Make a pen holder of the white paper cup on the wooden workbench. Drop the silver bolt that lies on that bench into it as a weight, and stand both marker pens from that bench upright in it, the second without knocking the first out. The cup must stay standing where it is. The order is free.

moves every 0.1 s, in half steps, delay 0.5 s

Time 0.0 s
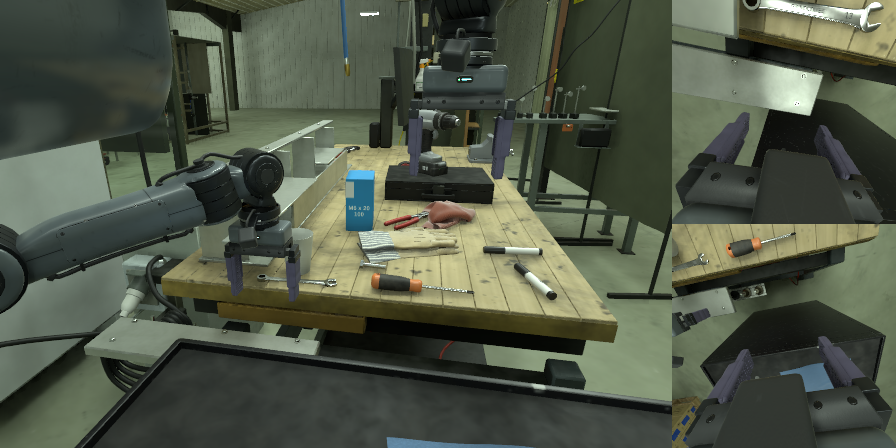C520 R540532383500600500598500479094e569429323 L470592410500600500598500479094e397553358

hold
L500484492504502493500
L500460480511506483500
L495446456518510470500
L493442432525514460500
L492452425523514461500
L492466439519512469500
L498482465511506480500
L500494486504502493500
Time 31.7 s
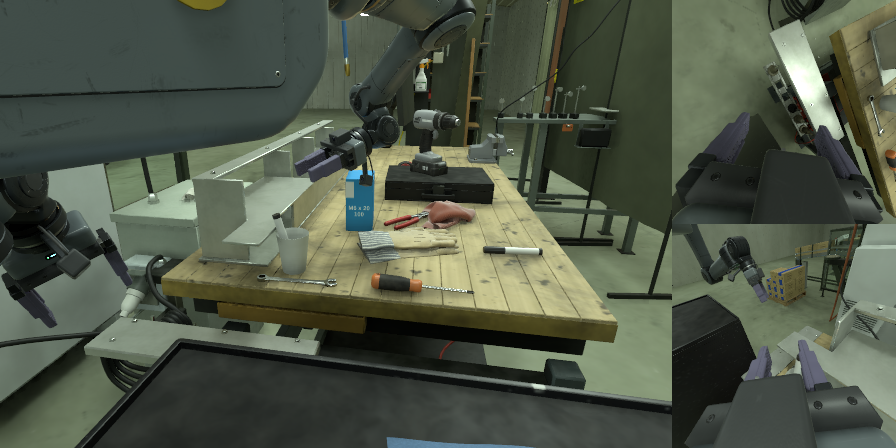C520 R485548458423530444439491579040e543477434 L413576380501591542576472559094e409557272

hold
R521506504504502487480e525472480
R545512511507508473500e541458467
R571516519509512462500e538454470
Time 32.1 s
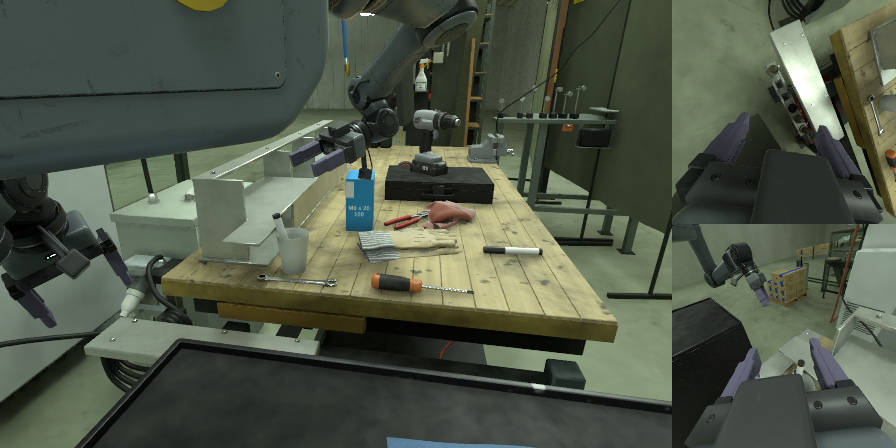C520 R484544457423530444439492579070e544476433 L413576380501591542576472559094e409557272

R588522524512514453500e528460471
R601530525513514446500
R608532527513514446500
R611536524512514447500
R611536524512514447500
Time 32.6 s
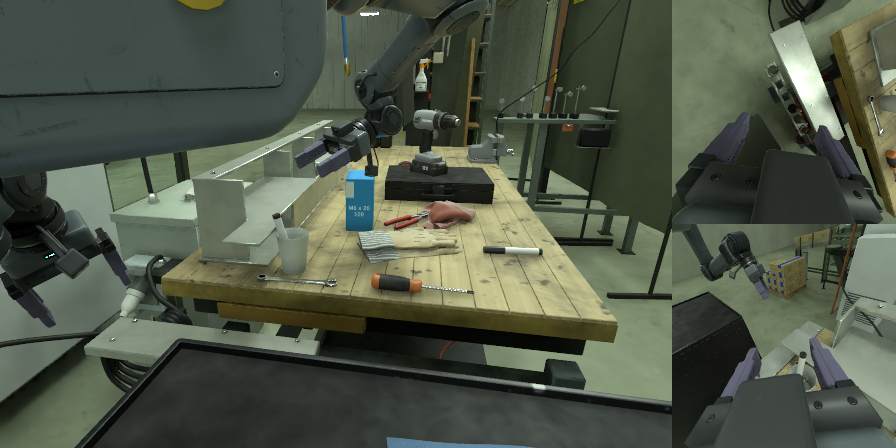C520 R489546458425539446440496580065e548471430 L413576380501591542576472559094e409557272

R611538524513514446500
R612540525513514446500
R611544524513514446500
R611544524513514446500
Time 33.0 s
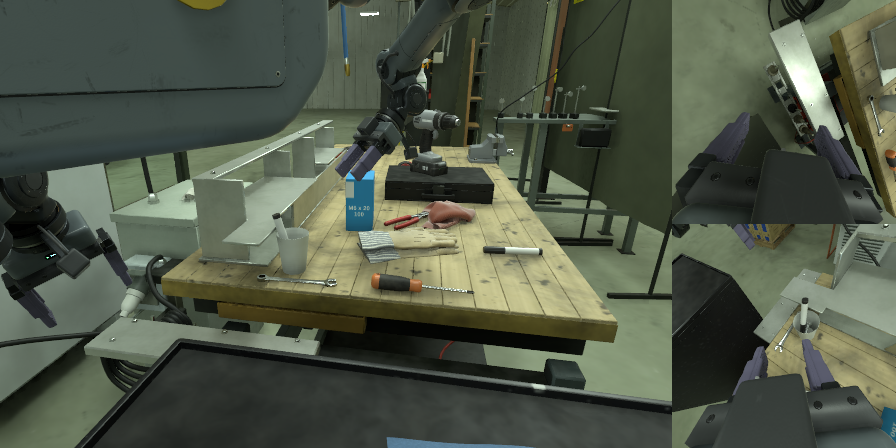C520 R510552464441569459450509586050e553464425 L413576380501591542576472559094e409557272

R609544522515514447500
R608548521515514447500
R606552520513514446500
R604554520513514446500
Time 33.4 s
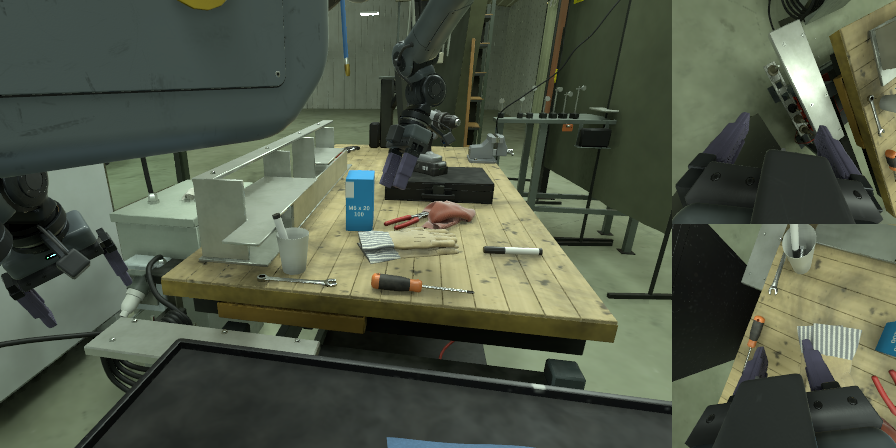C520 R532559469466589470463516592050e555460422 L413576380501591542576472559094e409557272

R601558517513514446500
R594562513513514446500
R579562510513514446500
R561558506512514447500
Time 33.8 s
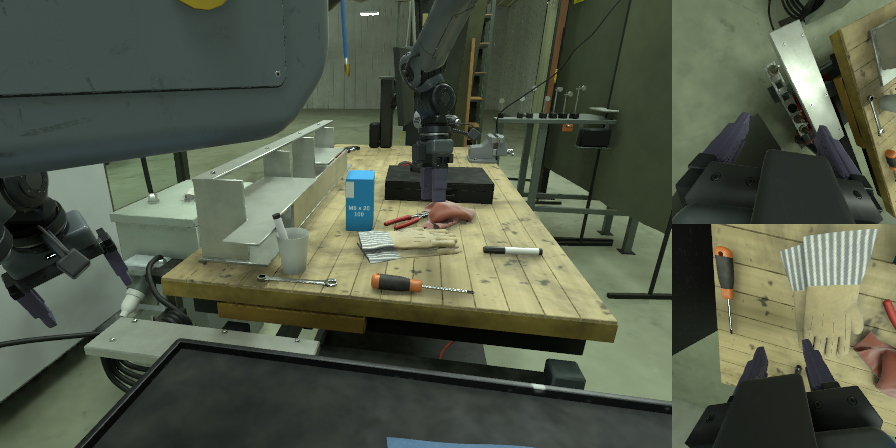C520 R556569474501598482481518597050e554461423 L413576380501591542576472559094e409557272

R540548502509510456500
R523536500508506469500
R511520500505504483500
R503508500
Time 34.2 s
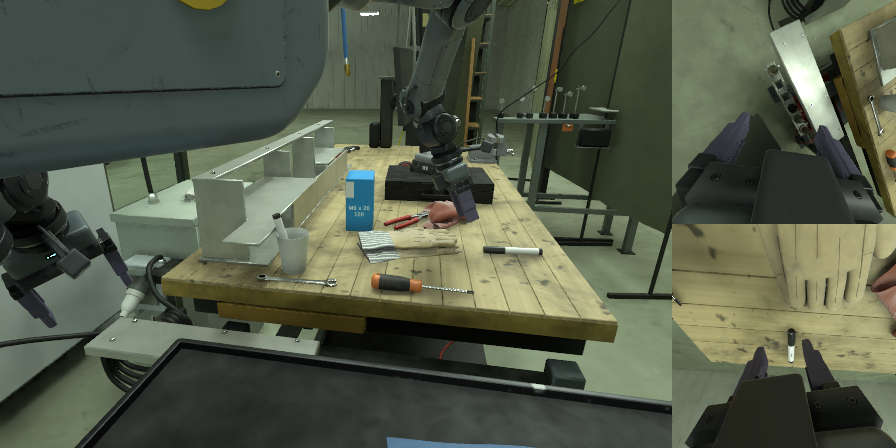C520 R580581478538592489499512599050e548472430 L413576380501591542576472559094e408557272

hold
hold
R511520497
R524538495500498500500
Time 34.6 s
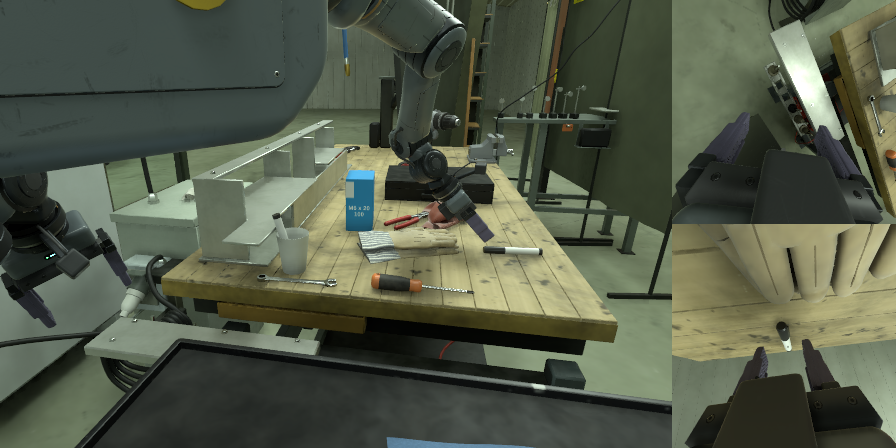C520 R592593479568573492511501599050e539489434 L412576380501591542576472559094e408557272

R521536495
R516524498
R510512501
hold
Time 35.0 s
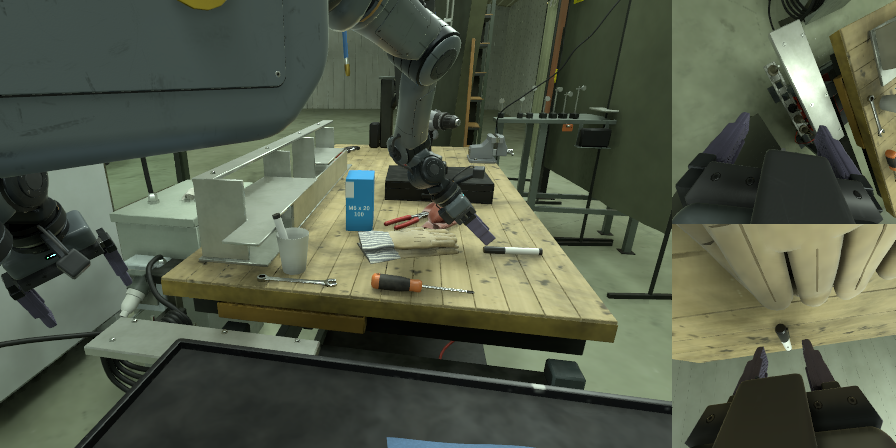C520 R593593479570571492512500599050e538491435 L413576380501591542576472559094e409557272

hold
R499500501500500500460
R499500501500500500460
R499500499500500500460
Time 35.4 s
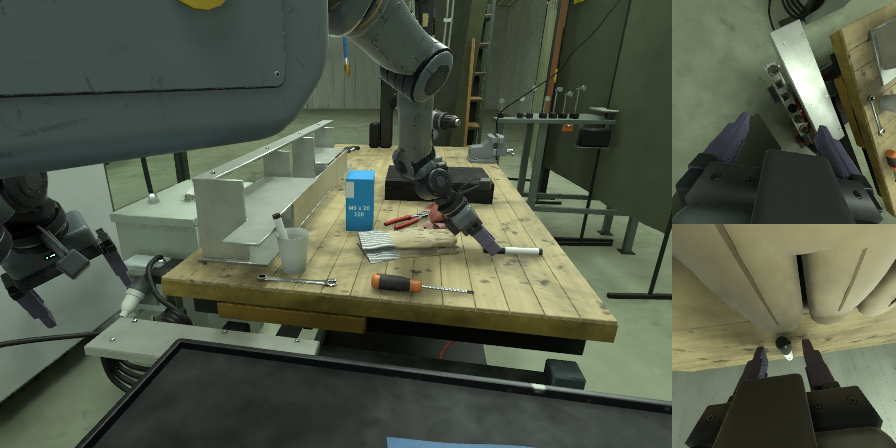C520 R597600479570571492511500599050e535498434 L413576380501591542576472559094e409557272

R500500500500500500460
R500500500500500500471
hold
R500498500
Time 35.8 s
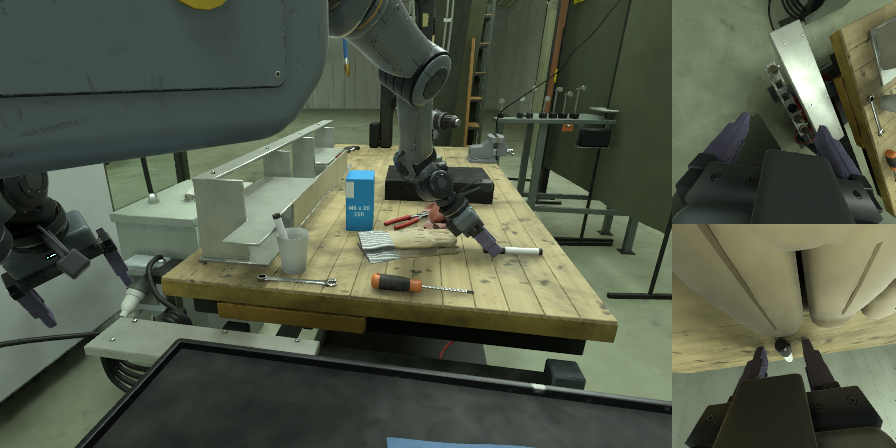C520 R597601479570571492511500599050e535499434 L413576380501591542576472559094e409557272

R500480500
R500460500499500501500
R497442500497498514500
R490436499496496524500
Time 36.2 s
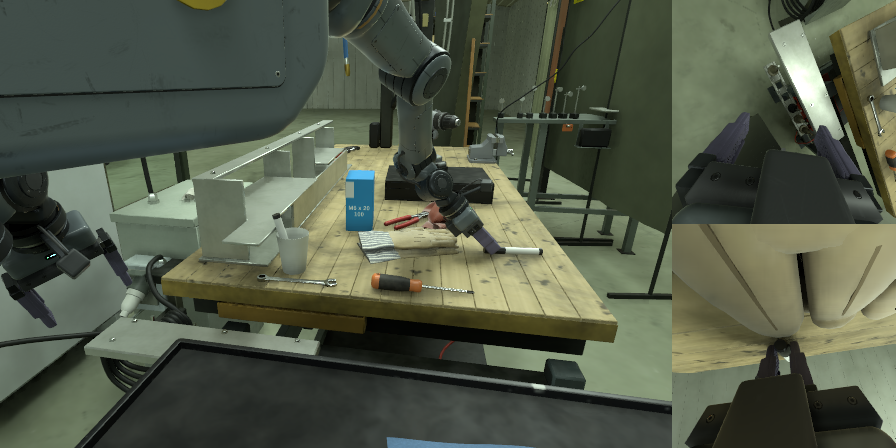C520 R597601479570571492511500599019e535499434 L413576380501591542576472559094e409557272

R487442499496496530500
R482460499496496530500
R487478499496498518500
R496494499
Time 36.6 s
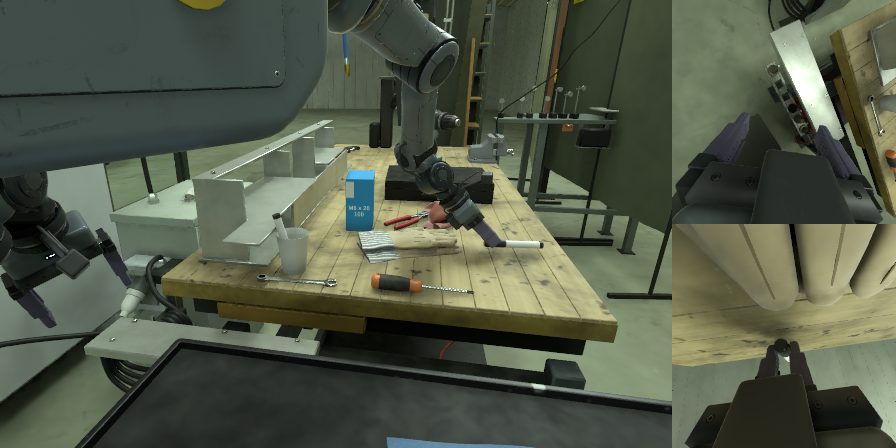C520 R597595479569572492510501599019e538494434 L413576380501591542576472559094e409557272

hold
hold
hold
hold
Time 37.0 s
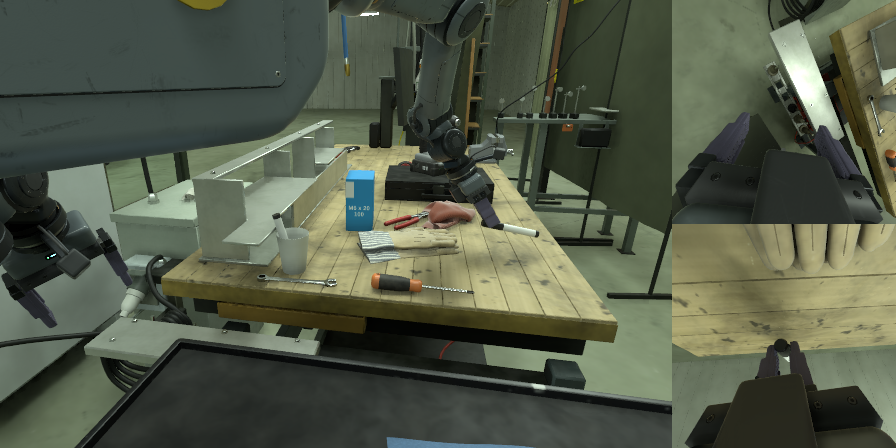C520 R594585479555583493507504600019e547476431 L413576380501591542576472559094e409557272

R487482499500498508500
R472462498499496518500
R455446498496496527500e526446473
R435440495495496534500
R416438491495496537500
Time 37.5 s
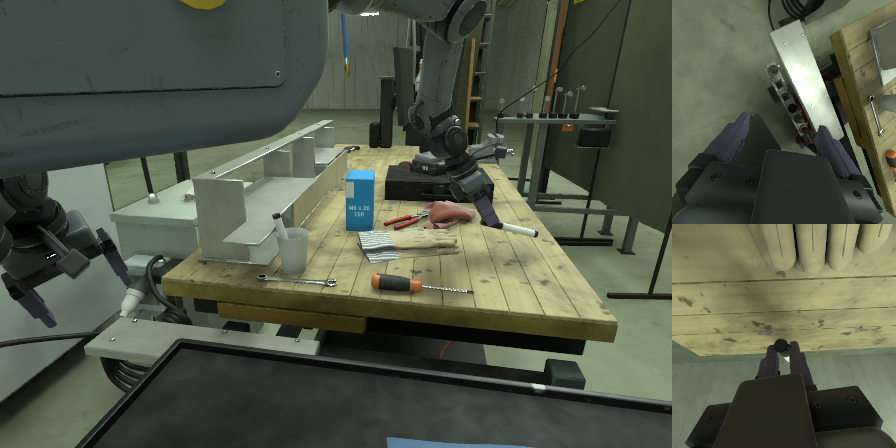C520 R594584478552585492507506600019e547475431 L413576380501591542576472559094e409557272

R405440489495494537500
R397446489495494537500
R391452489493494538500
R387458490493494538500
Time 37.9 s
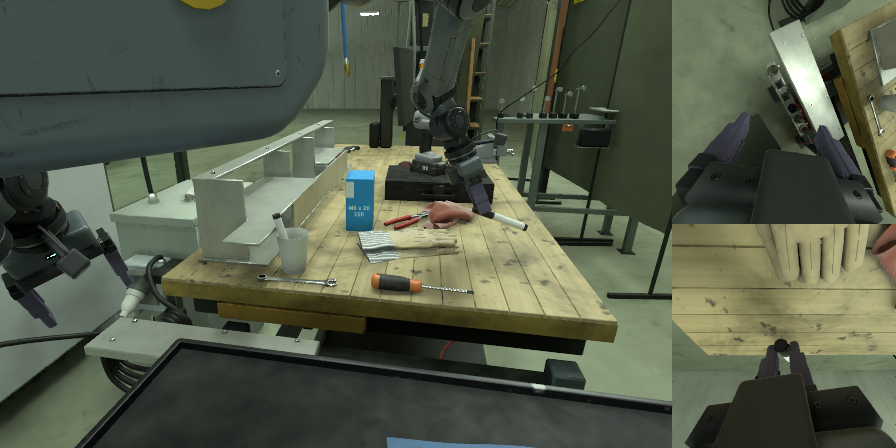C520 R586575478539592492503508600019e551466427 L413576380501591542576472559094e409557272

R385462489495494537500
R384466488493494535500
R382470489493494538500
R380476489493494538500
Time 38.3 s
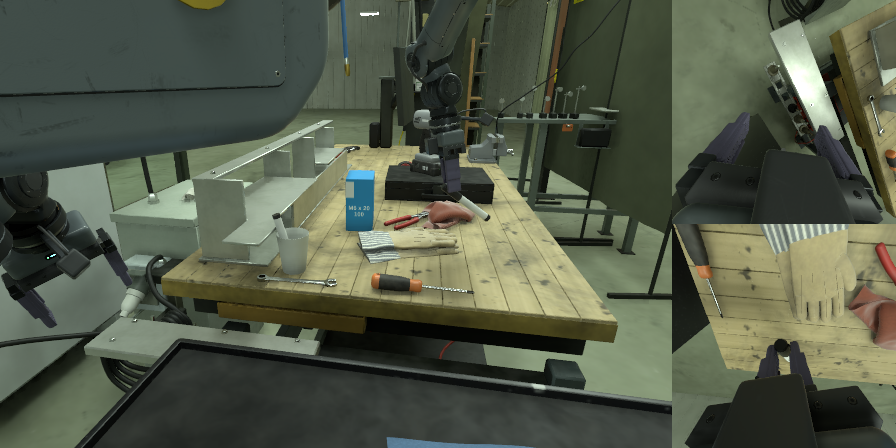C520 R565562476513599490496511599019e556456420 L413576380501591542576472559094e409557272

R378478488495494537500
R378482488495496537500e506524500
R381486488495496537500e501530504
R381492488495494537500
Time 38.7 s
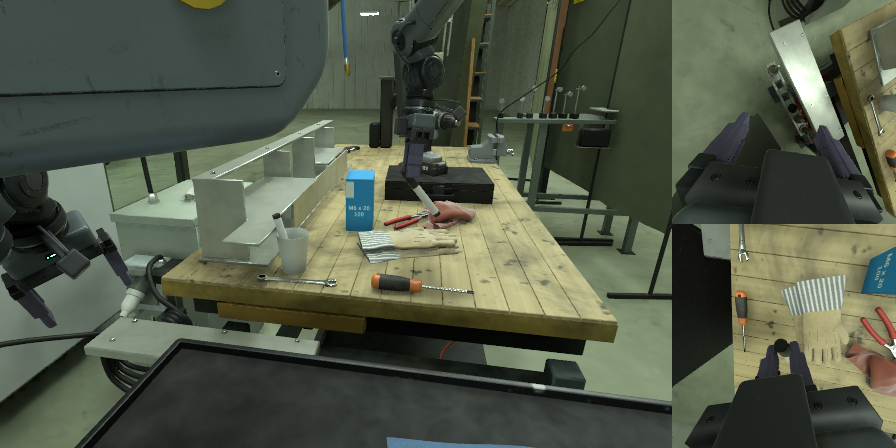C520 R540554473487598485488513598019e558453416 L413576380501591542576472559094e409557272

R382494489495494537500
R391498489493494538500
R407502490495494537500
R432506492496496530500
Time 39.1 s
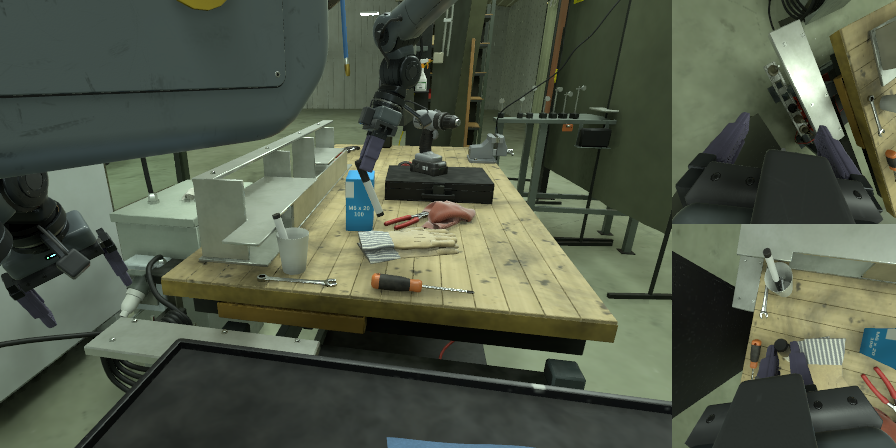C520 R517550470465592481481513597019e559456416 L413576380501591542576472559094e408557272

R455506495499498521500
R476504499500500511500
hold
hold
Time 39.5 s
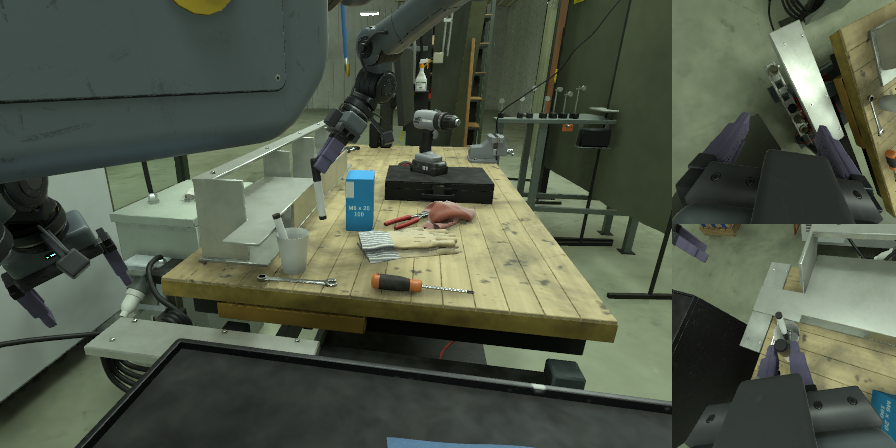C520 R489549467440575474472511595019e558462418 L413576380501591542576472559094e408557272

hold
R496518501
R492536503499500499500
R492550500
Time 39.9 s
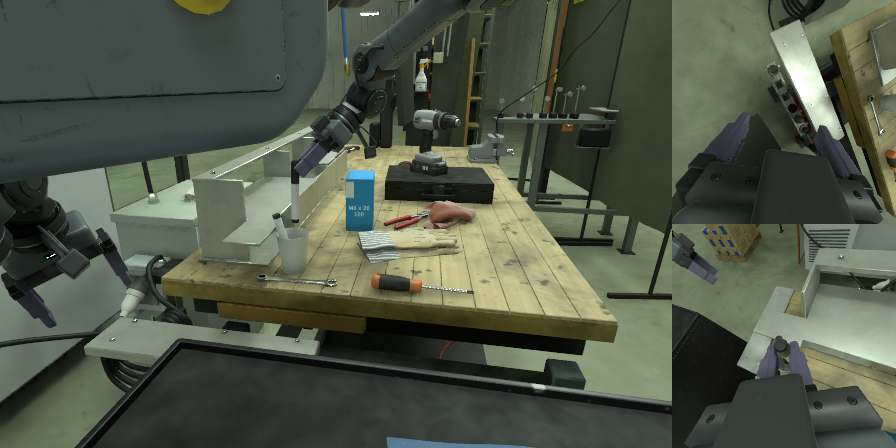C520 R480550466431567472470508595019e557465420 L413576380501591542576472559094e408557272

R496558499
R500562497
R500562497
R500552500
R501542499
